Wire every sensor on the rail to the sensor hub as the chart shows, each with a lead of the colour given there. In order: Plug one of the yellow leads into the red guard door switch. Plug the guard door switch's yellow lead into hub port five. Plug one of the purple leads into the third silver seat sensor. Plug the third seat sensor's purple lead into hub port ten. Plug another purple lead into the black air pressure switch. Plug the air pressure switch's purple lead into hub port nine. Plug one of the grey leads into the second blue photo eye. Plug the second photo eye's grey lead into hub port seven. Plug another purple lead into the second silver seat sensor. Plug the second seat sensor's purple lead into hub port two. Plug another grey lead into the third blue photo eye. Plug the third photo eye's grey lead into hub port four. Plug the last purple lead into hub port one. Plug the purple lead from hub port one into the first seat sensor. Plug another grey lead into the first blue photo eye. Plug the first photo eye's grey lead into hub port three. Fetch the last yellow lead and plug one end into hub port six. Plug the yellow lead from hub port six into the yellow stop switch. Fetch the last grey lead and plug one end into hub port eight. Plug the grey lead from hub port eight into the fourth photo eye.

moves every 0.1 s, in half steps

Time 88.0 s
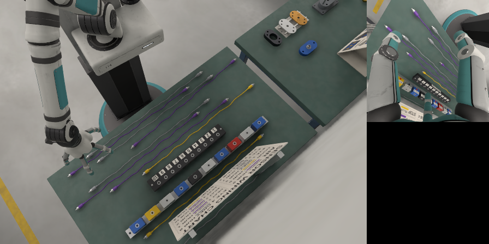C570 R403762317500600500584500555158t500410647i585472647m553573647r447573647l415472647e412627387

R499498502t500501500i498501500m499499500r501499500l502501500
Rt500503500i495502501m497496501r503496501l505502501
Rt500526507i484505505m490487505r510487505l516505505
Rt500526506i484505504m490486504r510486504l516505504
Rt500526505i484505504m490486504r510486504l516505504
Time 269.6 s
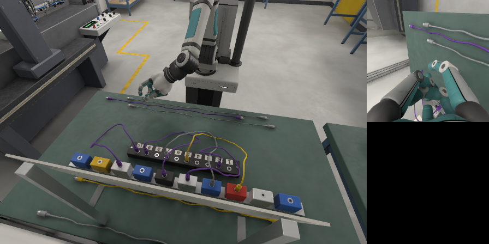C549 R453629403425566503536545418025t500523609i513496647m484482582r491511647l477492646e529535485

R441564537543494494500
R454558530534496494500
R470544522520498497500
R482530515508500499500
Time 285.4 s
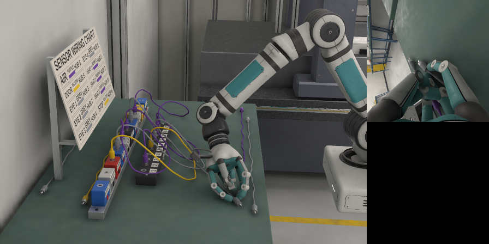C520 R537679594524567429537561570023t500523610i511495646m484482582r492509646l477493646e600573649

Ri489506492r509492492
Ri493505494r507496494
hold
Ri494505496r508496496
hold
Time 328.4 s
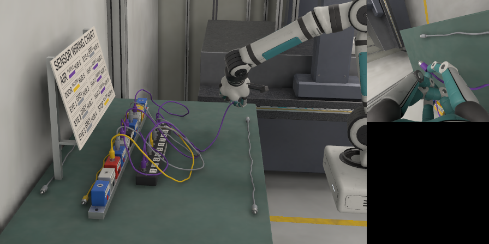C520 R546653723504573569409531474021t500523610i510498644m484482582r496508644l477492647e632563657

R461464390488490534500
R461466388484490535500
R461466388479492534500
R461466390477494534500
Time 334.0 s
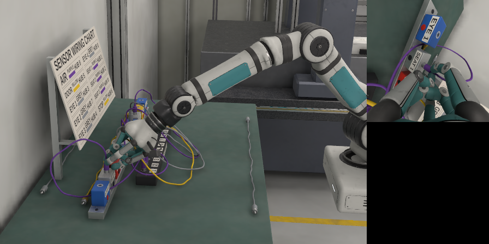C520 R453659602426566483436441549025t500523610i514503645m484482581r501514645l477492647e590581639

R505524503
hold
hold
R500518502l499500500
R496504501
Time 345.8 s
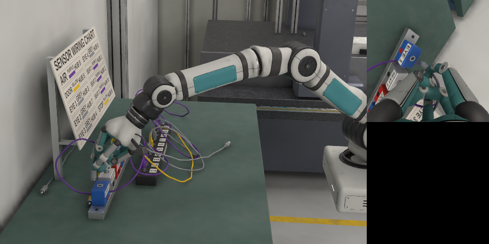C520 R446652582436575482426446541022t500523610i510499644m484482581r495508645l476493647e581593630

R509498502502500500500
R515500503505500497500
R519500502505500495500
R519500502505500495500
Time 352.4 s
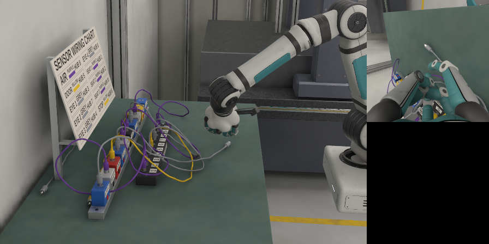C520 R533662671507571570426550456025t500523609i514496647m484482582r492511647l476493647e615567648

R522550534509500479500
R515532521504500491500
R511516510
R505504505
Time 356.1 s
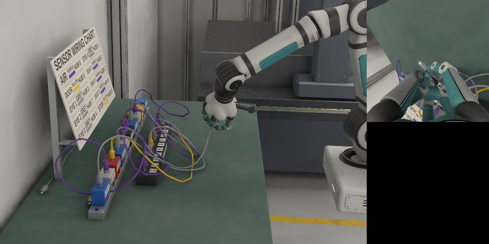C520 R527656676487583555409512460022t500523609i510498645m484482582r495509645l476493647e628563653

R455460468467516541500
R453464466464518539500
R451466467464520539500
R450470465464520537500
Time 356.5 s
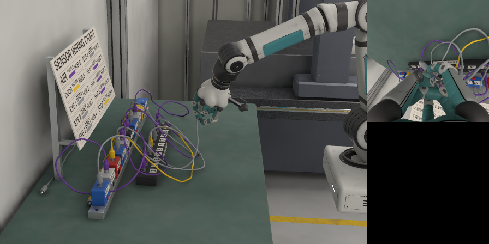C520 R516649668467587536406475475022t500523610i510498645m484482582r495509645l476493647e633563654

R450470463464520537500
R450470463461520536500
R449470461459520535500
R446470462458520533500
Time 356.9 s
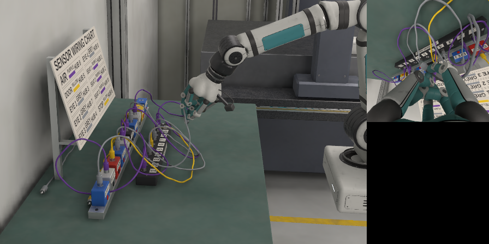C520 R504642658448584518415447501022t500523609i510498645m484482582r495509645l476493647e634562654

R440470457458520533500
R437478453458520529500
R440508455456522523500
R445544460458522514500
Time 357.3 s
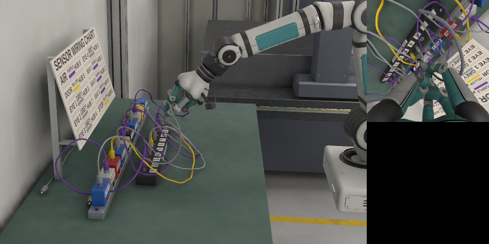C520 R489639648433575502430437533022t500523610i510498645m484482582r496509645l476493647e628563653

R467582475464522504500
R486602493472520496500
R478586503485512495500
R460556505
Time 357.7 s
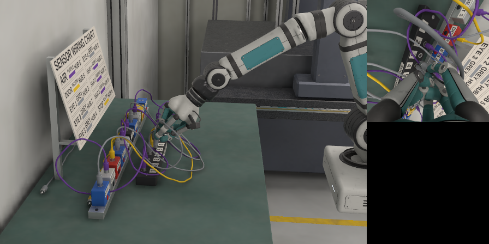C520 R482657644433575497436446555022t500523609i510498645m484482582r496509645l476493647e616566653

R460528505
R470508505
R484498504
hold
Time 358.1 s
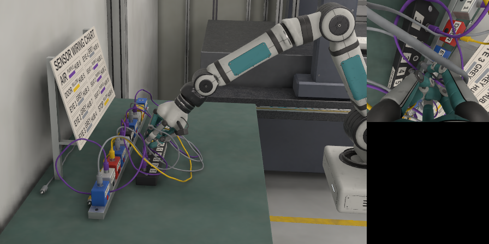C520 R475661645434575497436446555022t500523610i510498645m484482582r496509645l476493647e608569653

hold
hold
hold
R504500499498500499500
R508504498497500495500
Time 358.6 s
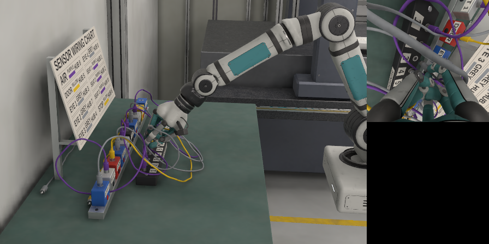C520 R475661645434575496436447555022t500523609i510498645m484482582r496509645l476493647e608569653

R510504500499500494500
R510502500499500494500
R508502498499500496500
hold
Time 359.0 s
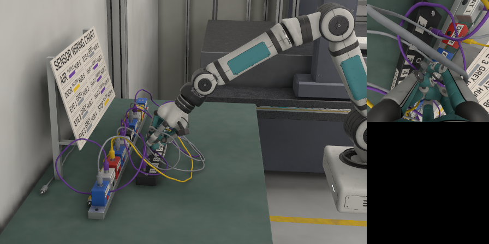C520 R477662644437577495434450556022t500523610i510498645m484482582r496509645l476493647e608569653

R502504501
R502504501
R502506501
R505508503
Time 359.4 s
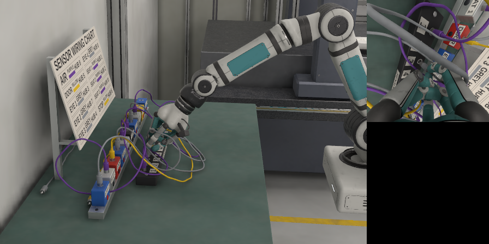C520 R477664644437578495434450556022t500523610i510498645m484482581r496509645l476493647e608569652

R507512502
R507512502
R506514501
R507518502
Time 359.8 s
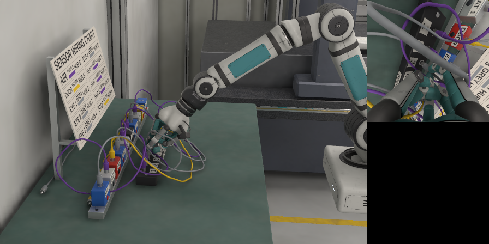C520 R478665644437577495434449556023t500523609i511500645m484482582r498511645l476493647e608569652

R507518502
R507520502
R507522502
R507524502
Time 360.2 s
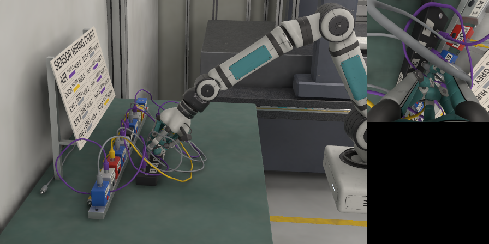C520 R478666644436577495435449556024t500523610i513502645m484482581r499513645l476493647e608569652

R505524503
R502516501
Rr502489495
R500512502i490500495
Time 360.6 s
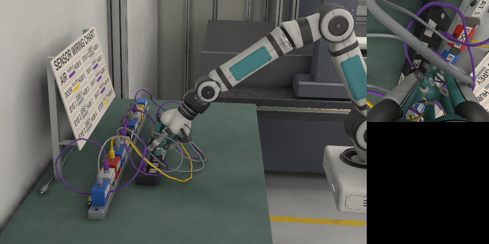C520 R479667644436577495435449556024t500523609i513503645m484482582r500514645l476493647e607570652

R494502501
R490492500
R492492502
hold
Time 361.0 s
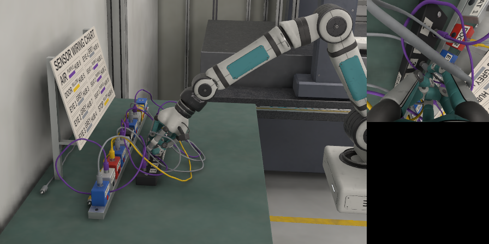C520 R477666644437578495434450556022t500523610i510498644m484482581r496509644l476493647e607570652

Ri494505496
Rr506495496
Ri507498500r496506500
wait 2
Ri505498501r496504501
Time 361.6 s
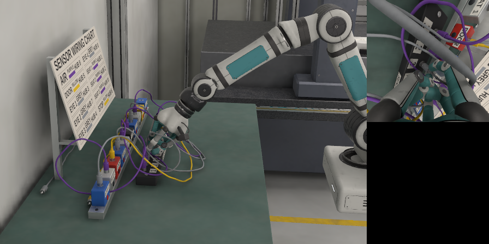C520 R477666644437578495434450556025t500523609i515496644m484482582r493513644l476493647e606570652

Ri500499502r498500502
Ri498500501r499499502
Ri497500501r500498501
R502498501r500499502
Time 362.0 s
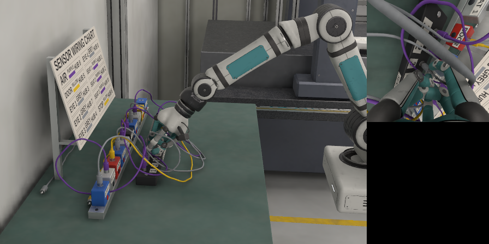C520 R477666644437578495434450556025t500523610i515496646m484482581r492513645l476493647e606570652

Rr500499501
Ri499500501
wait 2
R525488502
R553472506500498500500
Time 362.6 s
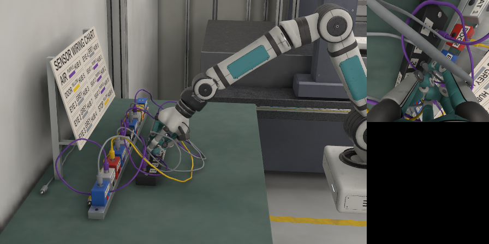C520 R477666644437578495434450556025t500523610i514496647m484482582r492512647l476493647e608569653

R579450512506494501500
R592442523512490497500
R594450547517488494500
R588466576520488489500
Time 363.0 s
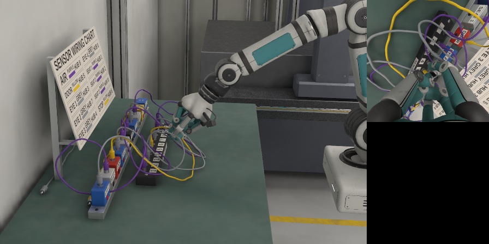C520 R495656648438578497431447549025t500523610i514496647m484482581r492512647l476493647e628563654

R582480592522488482500
R579486598524486480500
R576490601523484476500
R576490603523484474500
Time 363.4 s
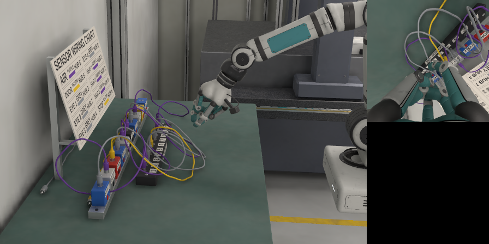C520 R515652670449586505418450530025t500523609i514496647m484482582r492512647l476493647e641562655

R574490604522482472500
R574490604519480469500
R574490604515480468500
R574490604513480468500
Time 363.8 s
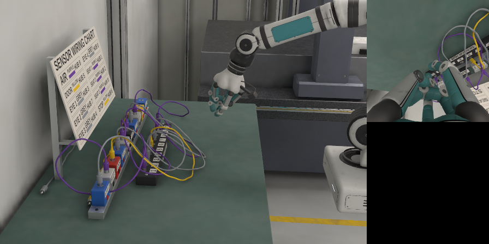C520 R532650692467594511406466511025t500523610i514496647m484482581r492512647l476493647e644562654

R574490604509482467500
R572492604504484466500
R573494606499488469500
R575492606495490472500
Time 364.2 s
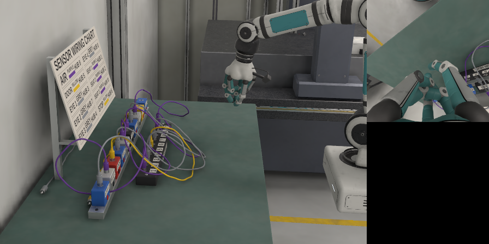C520 R548648714488599510401488498025t500523609i513496647m484482582r492512647l476493647e640562657

R574492604494494477500
R571494598495498481500
R564494586494502485500
R552496570495504489500
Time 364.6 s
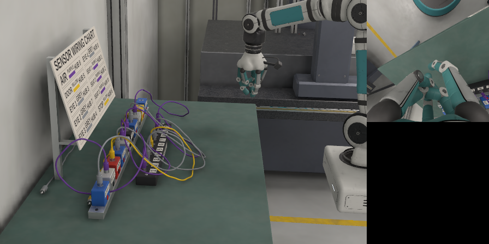C520 R563647735501600505400502496025t500523610i514496647m484482582r492512647l476493647e635563663

R537498553498504492500
R527498535499504496500
R514498517
R505498505
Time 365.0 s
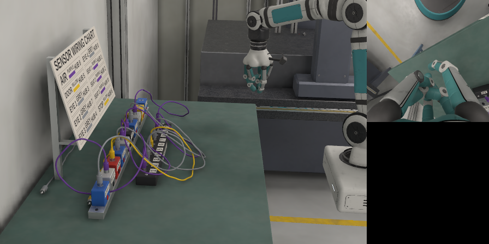C520 R569647743505600503400505498025t500523609i514496647m484482582r492512647l476493647e633563666

hold
hold
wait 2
R500500498
hold
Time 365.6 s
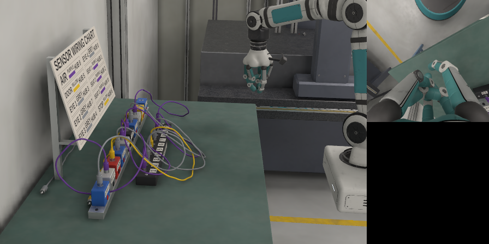C520 R569647743505600504400505498025t500523610i514496647m484482581r492512647l476493647e633563666

hold
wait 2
R502496500
R502488500e500490500
R502478500e500476500
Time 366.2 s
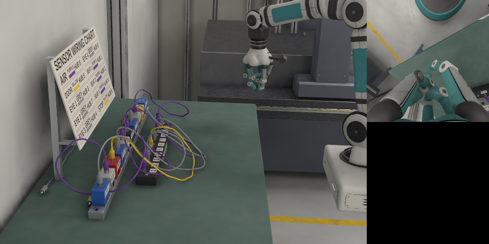C520 R569645742505600504400505498025t500523610i514496647m484482582r492512647l476493647e633563666

R500466500e500466500
R500458500e500462500
R502450500e501460498
R502450500e501460498
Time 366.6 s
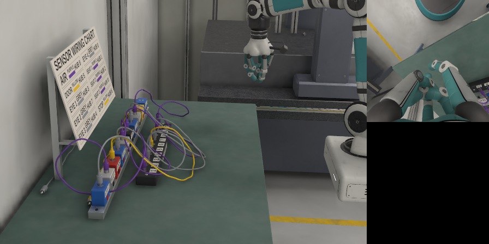C520 R569635742505600504400505498025t500523610i514496647m484482582r492512647l476493647e633555666

R502456500e500460500
R500460502e500460500
R500458502e500460500
R502460500e500460500
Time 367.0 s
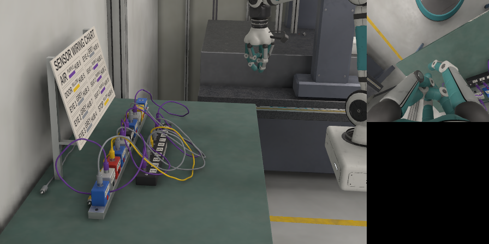C520 R569626743505600504400505498025t500523610i514496647m484482582r492512647l476493647e633546666

R502460500e500460500
R502460500e500460500
R502460500e500460500
R500458500e500460500
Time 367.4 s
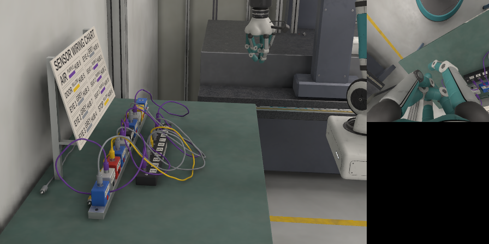C520 R569619743505600504400505498025t500523610i514496647m484482581r492512647l476493647e633537666

R500458500e500460500
R502460500e500460500
R502462500e500460500
R502460500e500460500
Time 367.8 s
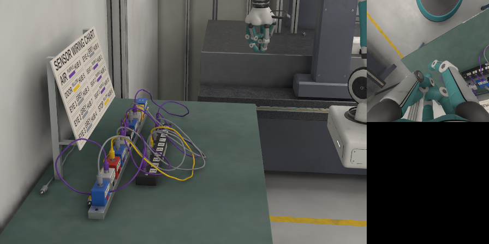C520 R569609743505600504400505498025t500523609i514496647m484482582r492512647l476493647e633528666

R502458500e500460500
R502460500e500460500
R500462500e500460500
R500468500e498460500
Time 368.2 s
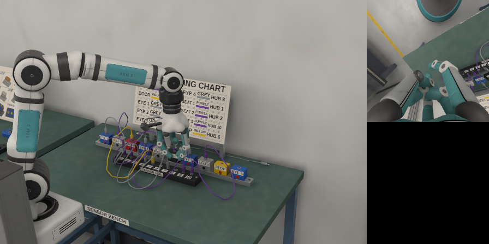C524 R490675586501600494543505590025t500523610i514496647m484482582r492512647l476493647e393593563

R499478498e501468502
R499490498e500484500
hold
hold
hold
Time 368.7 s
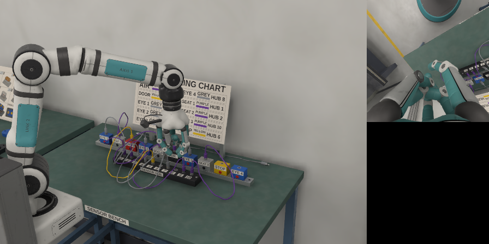C524 R490673586501600494543505590025t500523609i514496647m484482582r492512647l476493647e393589563

hold
hold
B503498500
B510495500
B518491501
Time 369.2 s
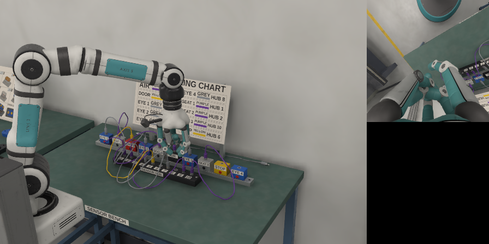C524 R490672586501600494543505590025t500523610i514496647m484482581r492512647l476493647e395589564

B526487501
B533483501
B540479501
R503500500 B545476501
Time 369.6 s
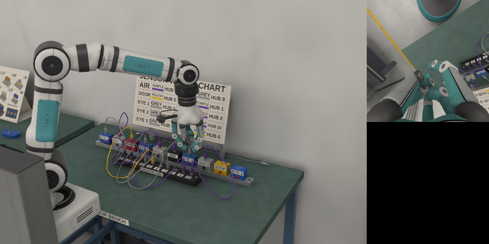C524 R502672593501600494543505590025t500523609i514496647m484482582r492512647l476493647e408589572

B548475501
B551474501
B553473501
B554472502
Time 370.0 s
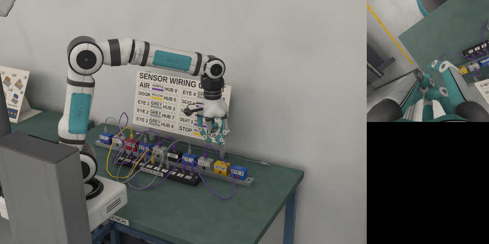C524 R526672608501600494543505590025t500523610i514496647m484482582r492512647l476493647e429589585

B553473502
B550474501
B546476501
B542478501
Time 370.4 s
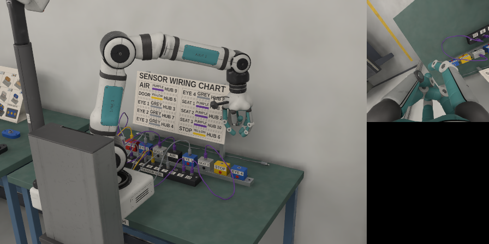C524 R548673622501600494542505591025t500523609i514496647m484482582r492512647l476493647e451589598

B536481501
B529485501
B522489501
B514493500
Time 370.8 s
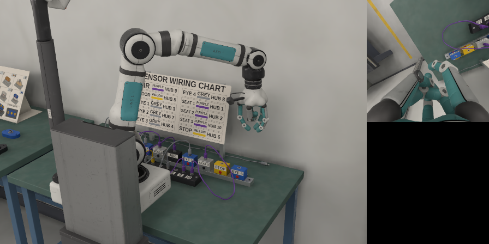C524 R560673630501600494542505591025t500523610i514496647m484482582r492512647l476493647e463589606

B506497500
hold
hold
hold
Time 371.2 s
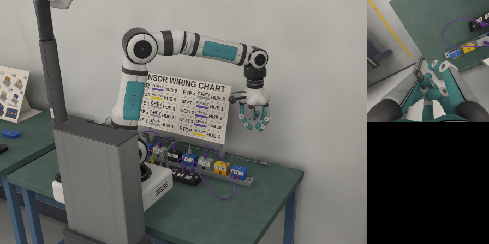C524 R561672630501600494542505591025t500523609i514496647m484482582r492512647l476493647e465589606

hold
hold
hold
hold
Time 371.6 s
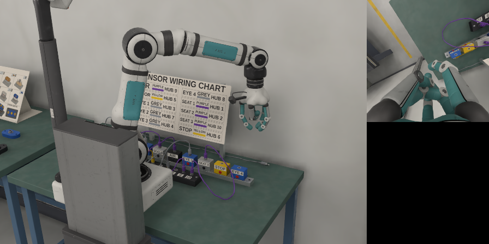C524 R561672630501600494542505591025t500523610i514496647m484482582r492512647l476493647e465589607

R505516516498496504500
R515538537498492507500
R525560559496488511500
R530574574496484514500
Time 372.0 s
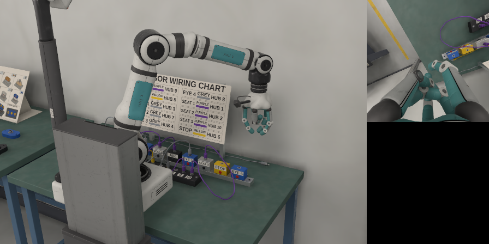C524 R565682640495599491535510593025t500523610i514496647m484482582r492512647l476493647e474591611

R533584581494482515500
R532584583495484512500
R527584584495484509500
R522584583496482508500
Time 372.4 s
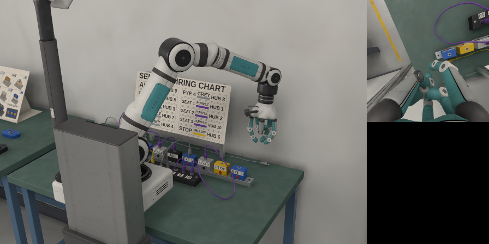C524 R572701659486598485521518596025t500523610i514496647m484482582r492512647l476493647e493602623

R509586583496482508500
R496584583496482508500
R478580580496482508500
R464574576496482508500
